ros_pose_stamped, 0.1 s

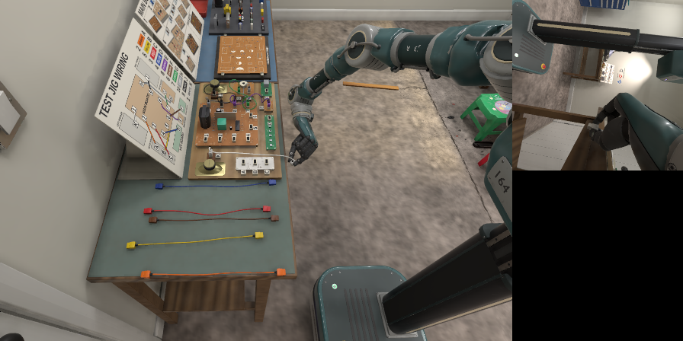R 328 -383 754, 56 65 -51, -68 72 16, 0, tips 15 36 124, 16 55 125, 6 45 63, -10 43 56, -22 41 51. Base. Camera 478 207 1550, -3 -57 -82, -100 3 1
pose: {position: {x: 0.3280, y: -0.3826, z: 0.7545}, orientation: {x: -0.287, y: 0.821, z: 0.245, w: 0.428}}
gripper: {position: 0.0000}
thumb: {thumb_x: 0.0151, thumb_y: 0.0359, thumb_z: 0.1240}
index: {index_x: 0.0164, index_y: 0.0553, index_z: 0.1255}
middle: {middle_x: 0.0062, middle_y: 0.0450, middle_z: 0.0628}
ring: {ring_x: -0.0103, ring_y: 0.0429, ring_z: 0.0557}
little: {little_x: -0.0218, little_y: 0.0414, little_z: 0.0510}
base: {forward: 0.0000, left: 0.0000, turn_left: 0.000}

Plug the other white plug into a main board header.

pose: {position: {x: 0.3284, y: -0.3833, z: 0.7537}, orientation: {x: -0.319, y: 0.794, z: 0.274, w: 0.440}}
thumb: {thumb_x: 0.0160, thumb_y: 0.0473, thumb_z: 0.1201}
index: {index_x: 0.0181, index_y: 0.0441, index_z: 0.1212}
middle: {middle_x: 0.0062, middle_y: 0.0444, middle_z: 0.0629}
ring: {ring_x: -0.0101, ring_y: 0.0424, ring_z: 0.0558}
little: {little_x: -0.0214, little_y: 0.0414, little_z: 0.0510}
